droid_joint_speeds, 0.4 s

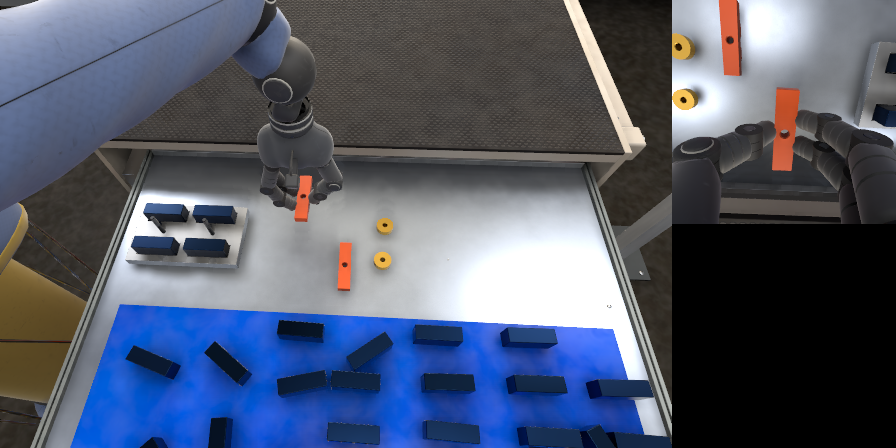R joints 116 -6 -108 86 -70 27 -5, 698 273 99, -1 1 -100, -99 -15 1, 16, tips 0 -19 176, 15 20 178, -15 19 178. Torso joints 625. Base. Camera 848 -98 670, -12 49 -86, 98 20 -3

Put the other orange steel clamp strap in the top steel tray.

[-0.05, -0.20, -0.20, -0.53, 0.03, 0.16, -0.32, 0.99, 0.000, 0.000, 0.000, 0.000, 0.000, 0.000, 0.000, 0.000, 0.000, -0.001, 0.000, 0.000, 0.000]
